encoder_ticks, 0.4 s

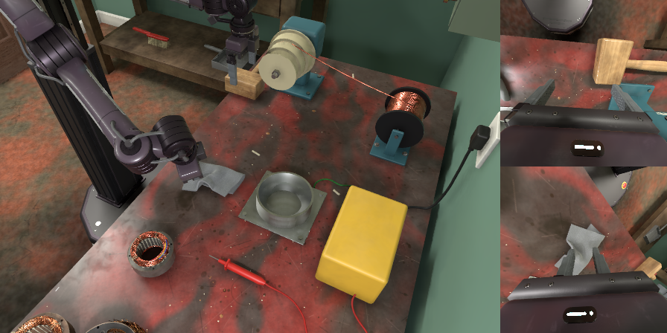R joints 15 -10 28 65 -76 -90 7, 432 -140 76, -15 36 -92, -69 63 36, 34. L joints -12 1 -4 107 6 -94 -3, 388 215 135, 0 0 -100, 0 100 0, 110. Torso joints 885. Camera 830 -595 762, -30 58 -76, 89 46 -1
2215,1931,2369,2783,1181,1022,2130,34,1908,2062,2008,3260,2121,977,2017,110,885

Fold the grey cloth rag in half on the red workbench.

2157,1974,2201,2858,1272,1051,1986,34,1908,2062,2008,3259,2121,978,2017,110,886
